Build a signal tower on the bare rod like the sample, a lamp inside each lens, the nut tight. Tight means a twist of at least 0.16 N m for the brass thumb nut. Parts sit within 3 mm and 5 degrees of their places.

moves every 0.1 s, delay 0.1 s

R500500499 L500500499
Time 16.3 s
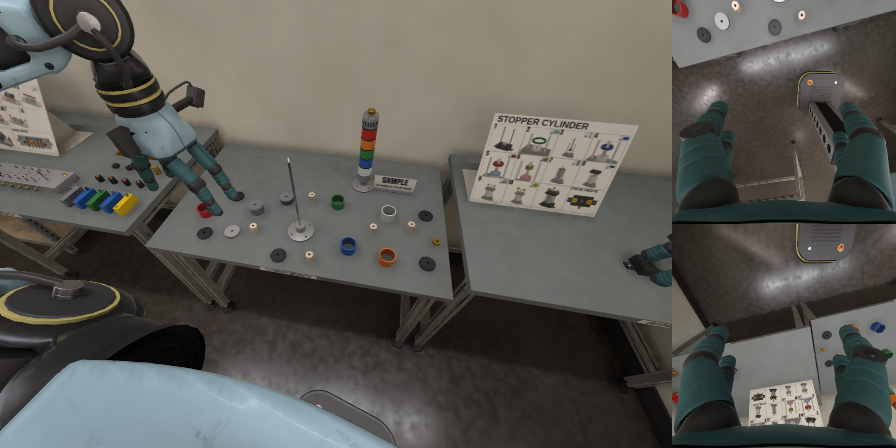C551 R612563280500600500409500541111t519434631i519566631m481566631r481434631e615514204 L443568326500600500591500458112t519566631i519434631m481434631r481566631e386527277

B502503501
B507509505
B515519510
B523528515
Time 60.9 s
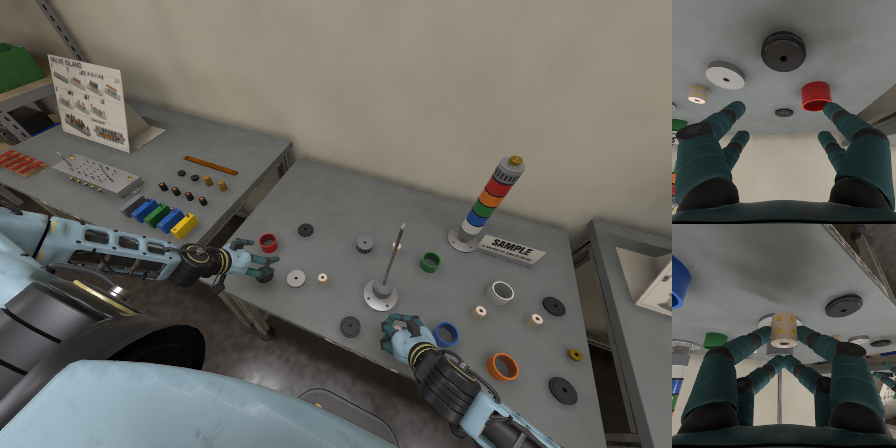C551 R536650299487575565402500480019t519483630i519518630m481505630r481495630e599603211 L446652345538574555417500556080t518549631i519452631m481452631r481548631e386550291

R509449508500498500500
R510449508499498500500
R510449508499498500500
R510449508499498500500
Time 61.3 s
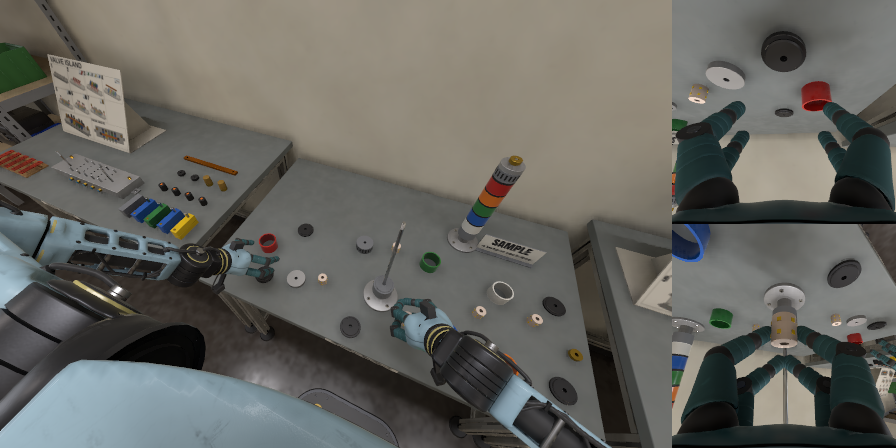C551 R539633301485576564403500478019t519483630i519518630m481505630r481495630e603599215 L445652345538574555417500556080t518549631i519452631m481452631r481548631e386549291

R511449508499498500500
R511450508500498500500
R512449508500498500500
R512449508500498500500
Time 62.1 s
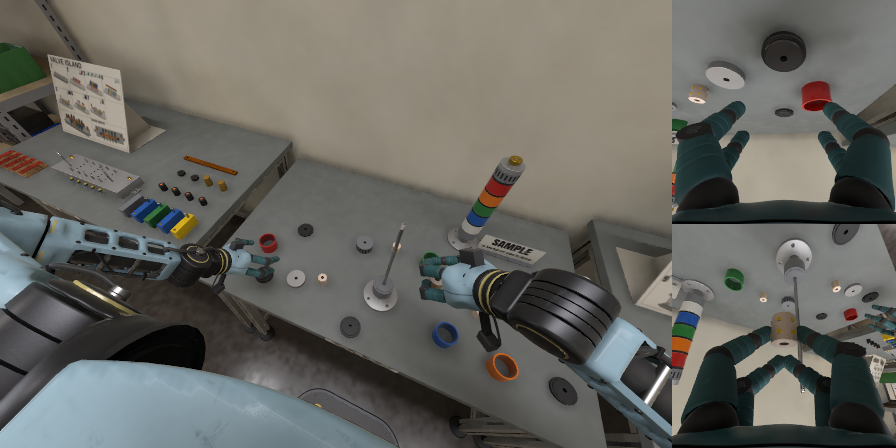C551 R546599307482577562404499473019t519483630i519518630m481505630r481495630e609588229 L445652345537574555417500556080t518549631i519452631m481452631r481548631e386549291

R508450512500498499500
R503451514499498500500
R493461521499498500500
R482472527499498500500
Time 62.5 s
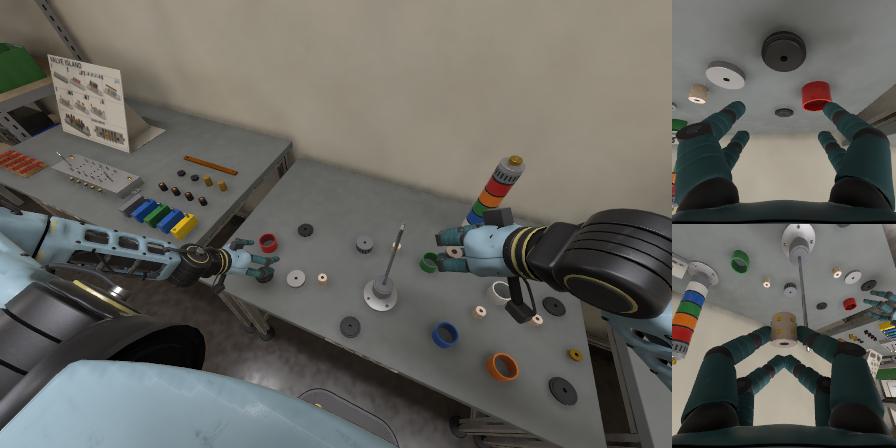C551 R547583312481578560404500471018t519483630i519518630m481505630r481495630e609582240 L445652345537574555417500556080t518549631i519452631m481452631r481548631e386549291

R471485532
R465493533
R465499532
R468503529
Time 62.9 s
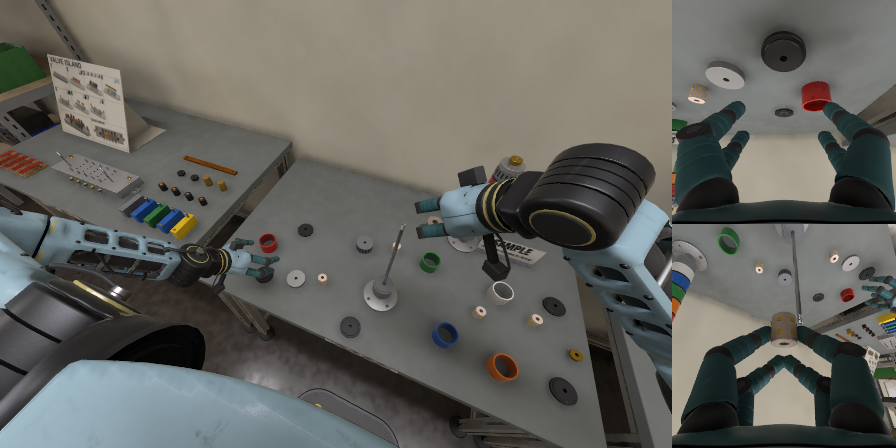C551 R537580323481578559405500469018t519483630i519518630m481505630r481495630e600578255 L445652345537574555417500556080t518549631i519452631m481452631r481548631e386549291

R478508520
R488510511
R496509503
hold
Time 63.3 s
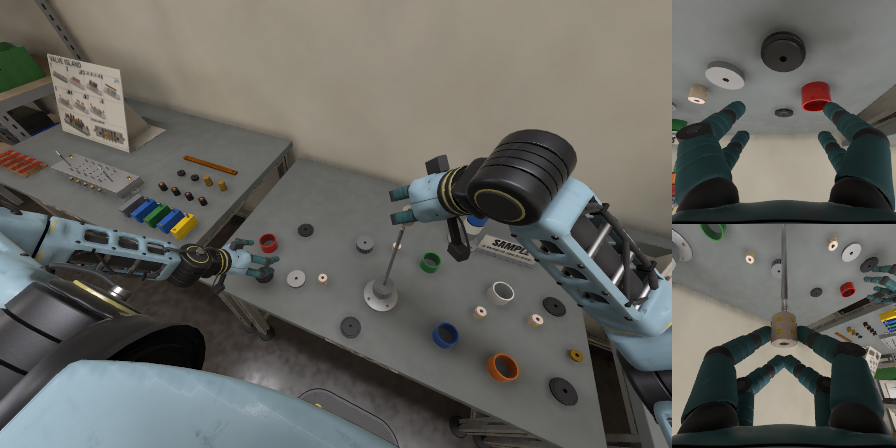C551 R531582329481578559405500470018t519483630i519518630m481505630r481495630e596579259 L446652345537574555417500556080t518549631i519452631m481452631r481548631e386549290

hold
hold
hold
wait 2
R500500499
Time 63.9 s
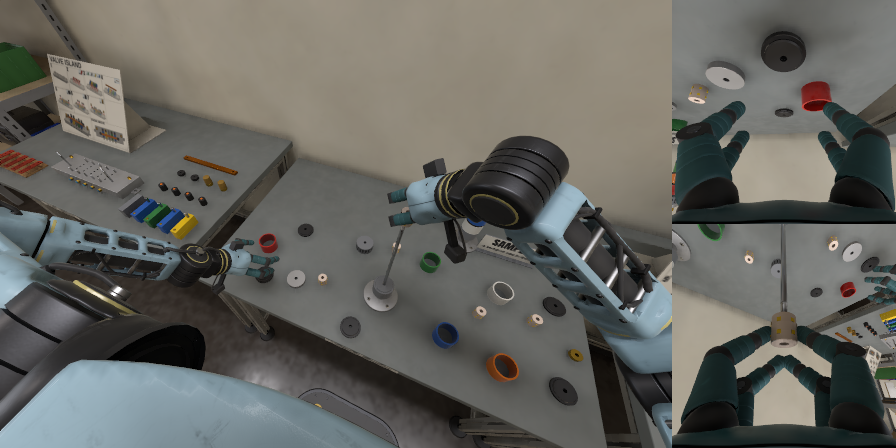C551 R531583329481578560405500470018t519483630i519518630m481505630r481495630e596579258 L446652345538574555417500556080t518549631i519452631m481452631r481548631e386549291

R499501500
R499501501
R500501500
hold
hold
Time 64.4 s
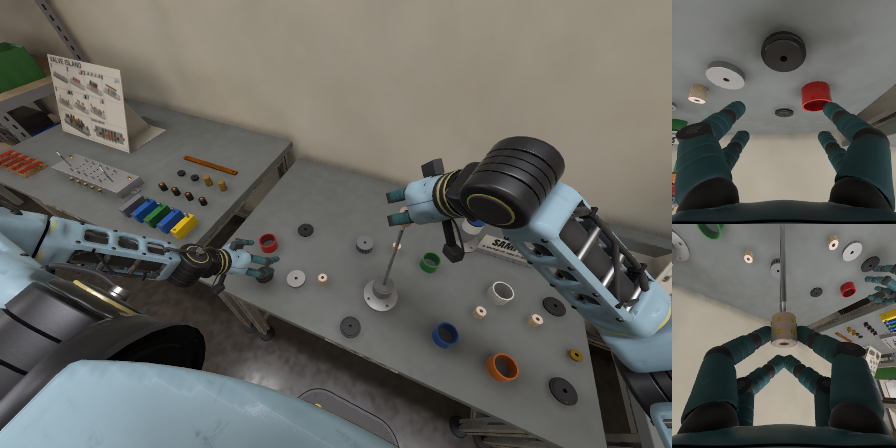C551 R531583330481578560405500470018t519483630i519518630m481505630r481495630e595579259 L446652345538574555417500556080t518549631i519452631m481452631r481548631e386549291

hold
R501499498
R501499497
hold
R501499498
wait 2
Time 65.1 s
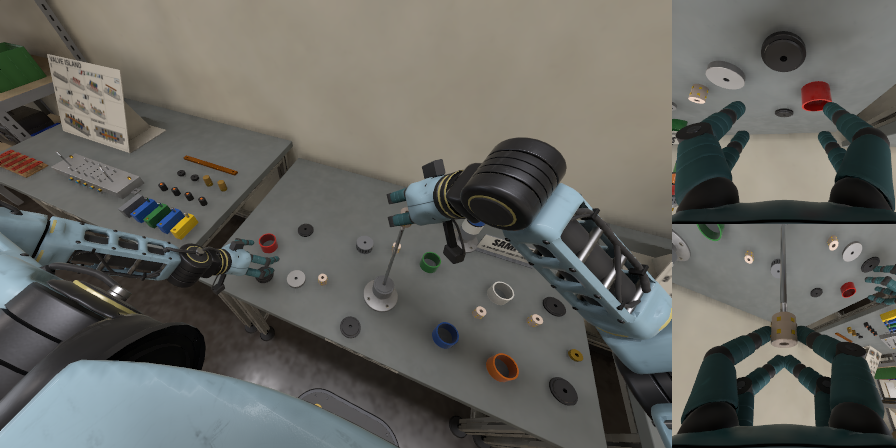C551 R531583329481578560405500470018t519483630i519518630m481505630r481495630e595579258 L446652345538574555417500556080t518549631i519452631m481452631r481548631e386549291

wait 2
R500501498
R500502498
R500504498
R500505498
R500505499
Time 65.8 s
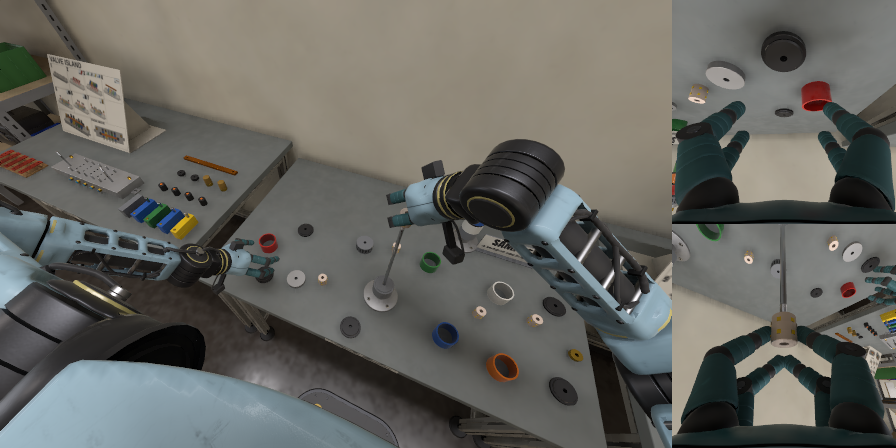C551 R531584329481578560405500470018t519483630i519518630m481505630r481495630e595580258 L446652345538574555417500556080t518549631i519452631m481452631r481548631e386549291

R500505499
R501506499
R501506498
R501506498
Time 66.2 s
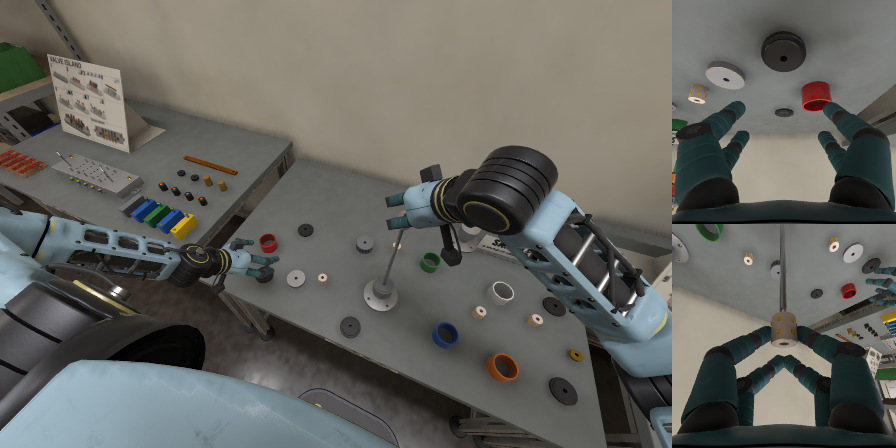C551 R531586329481578560405500470018t519483630i519518630m481505630r481495630e596581257 L446652345538574555417500556080t518549631i519452631m481452631r481548631e386549291

R501505498
R501505498t500513496i500478490
R501505498
R501505498
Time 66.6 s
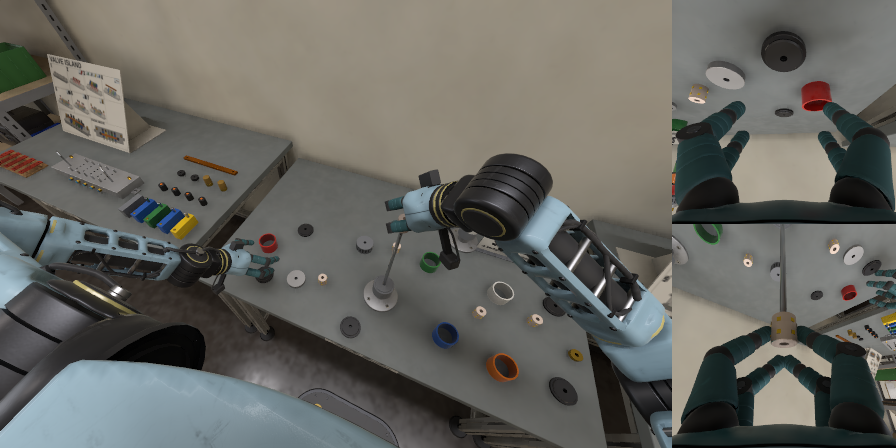C551 R531588329481578560405500470018t519483630i519518630m481505630r481495630e596581257 L446652345538574555417500556080t518549631i519452631m481452631r481548631e386549291

R501505498
R501505499
R501505499
R501505499
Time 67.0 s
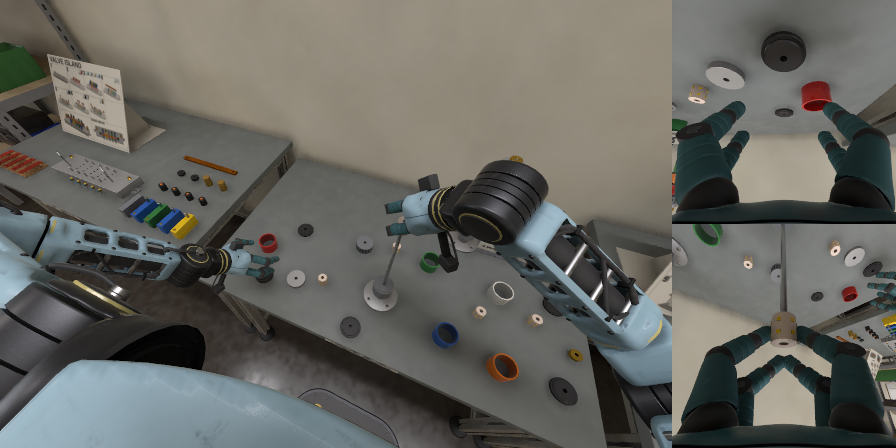C551 R531590329481578560405500470018t519483630i519518630m481505630r481495630e596582256 L446652345538574555417500556080t518549631i519452631m481452631r481548631e386549291

R501505498
hold
hold
hold
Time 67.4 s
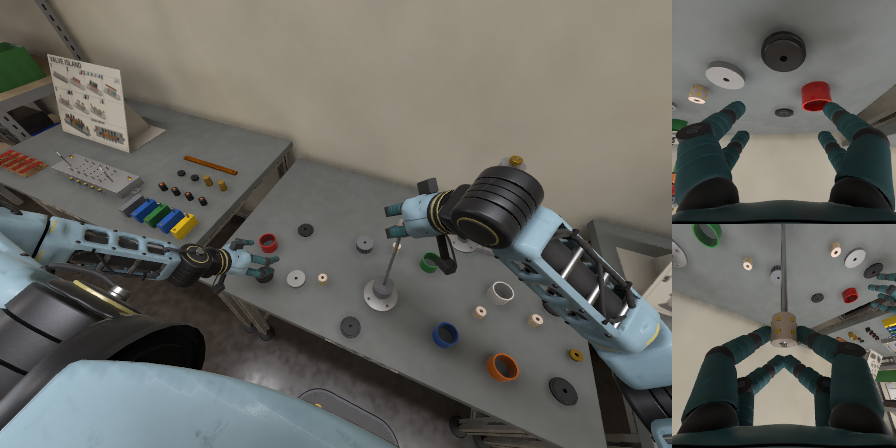C551 R531592329481578560405500470018t519483630i519518630m481505630r481495630e596583255 L446652345538574555417500556080t518549631i519452631m481452631r481548631e386549291

R501499499
hold
hold
R501502499
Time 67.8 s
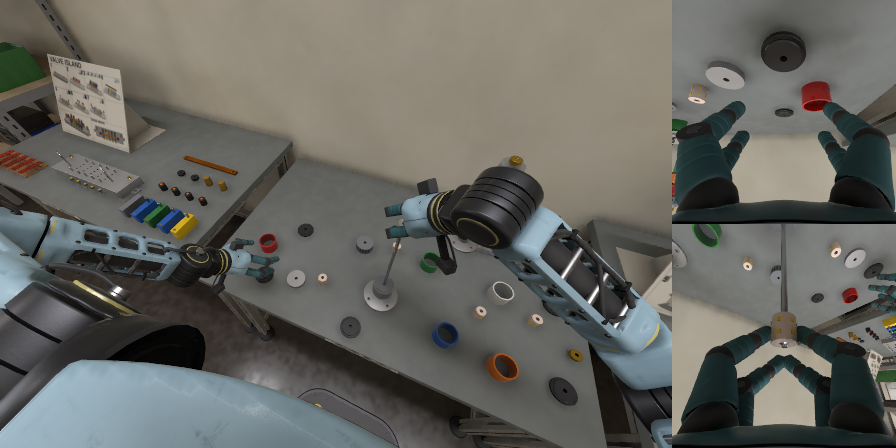C551 R531592329481578560405500470018t519483630i519518630m481505630r481495630e596583255 L446652345538574555417500556080t518549631i519452631m481452631r481548631e386549291

R501504499
R501506498
R501507498
R501507498
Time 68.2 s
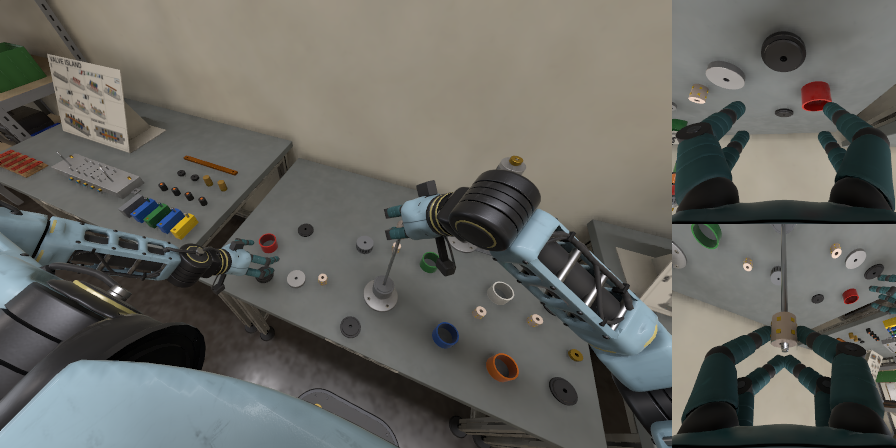C551 R531593329481578560405500470018t519483630i519518630m481505630r481495630e597583255 L446652345538574555417500556080t518549631i519452631m481452631r481548631e386549291

R500507498
R500507498
R501507498
R501507499
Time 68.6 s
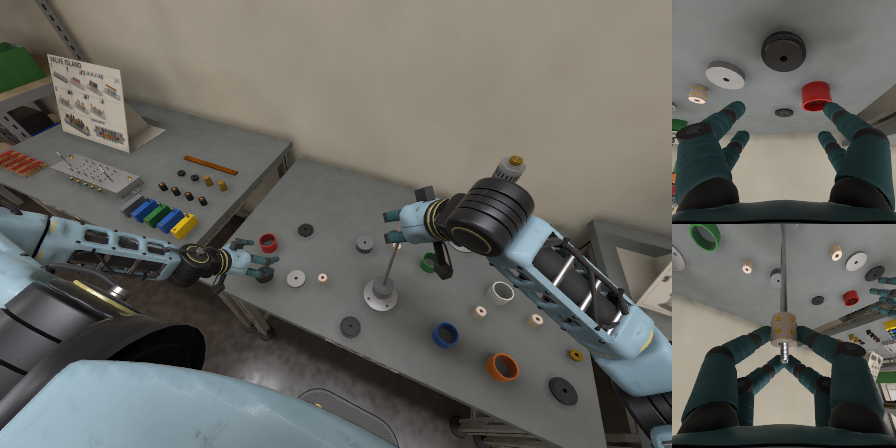C551 R531596329481578560405500470018t519483630i519518630m481505630r481495630e597585253 L446652345538574555417500556080t518549631i519452631m481452631r481548631e386549291

R501507499
R500507498
R500507498
R500507498
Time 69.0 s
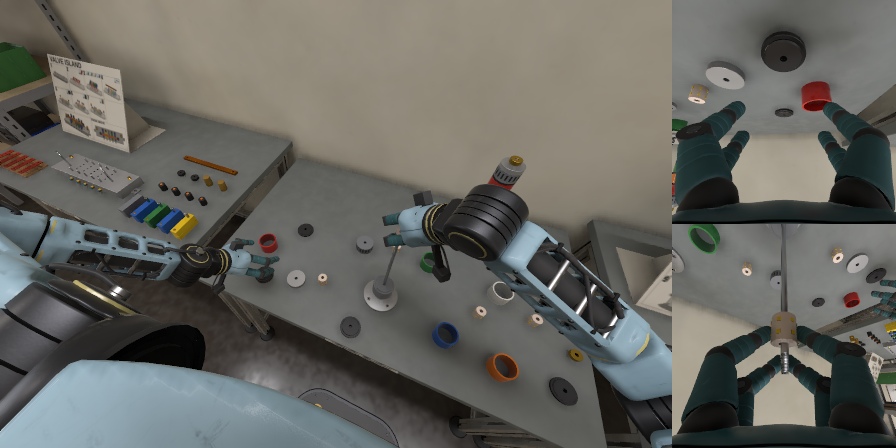C551 R531599329481578560405500470018t519483630i519518630m481505630r481495630e597586253 L446652345538574555417500556080t518549631i519452631m481452631r481548631e386549291

R501507498
R501507498
R501507499
R501507499
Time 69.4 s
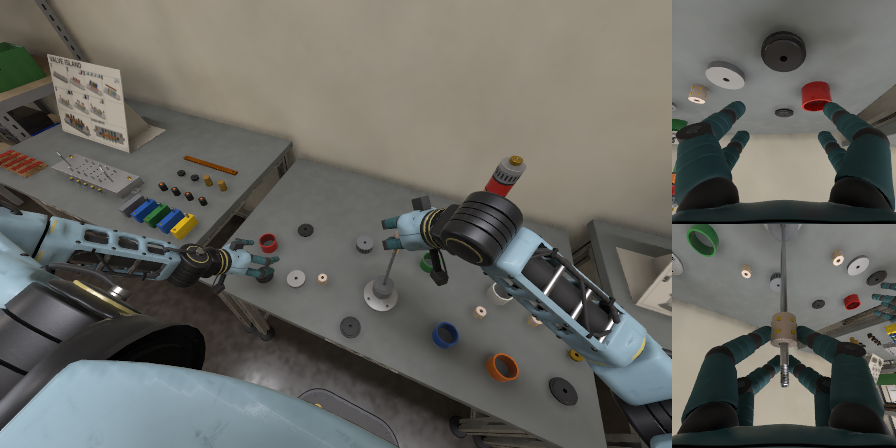C551 R531601329481578560405500470018t519483630i519518630m481505630r481495630e597587251 L445652345538574555417500556080t518549631i519452631m481452631r481548631e386549291

R501507499
R500507498
R500507498
R500507498
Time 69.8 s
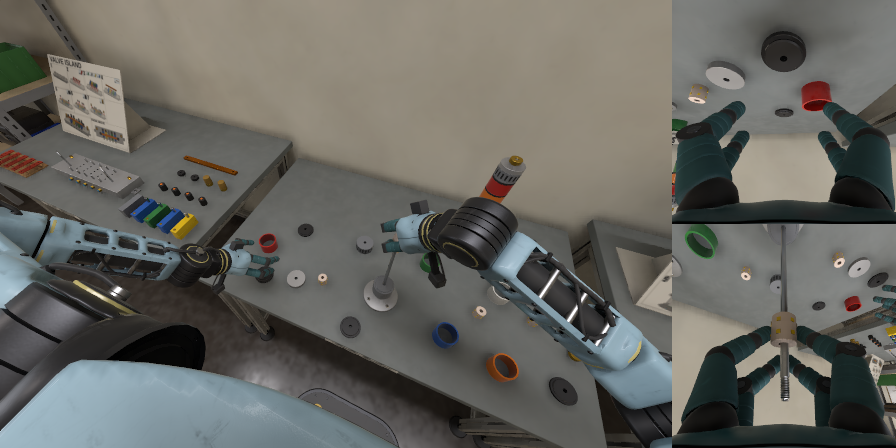C551 R531604329481578560405500470018t519483630i519518630m481505630r481495630e597588251 L446652345538574555417500556080t518549631i519452631m481452631r481548631e386549291

R501506499
R501506499
R501507499
R500507498
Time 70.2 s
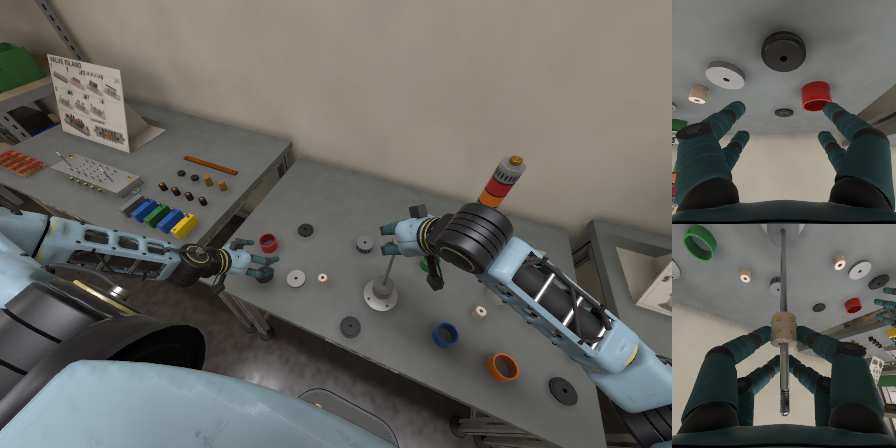C551 R531606329481578560405500470018t519483630i519518630m481505630r481495630e597588250 L446652345538574555417500556080t518549631i519452631m481452631r481548631e386549291

R500507498
R500507499
R501507499
R501506499
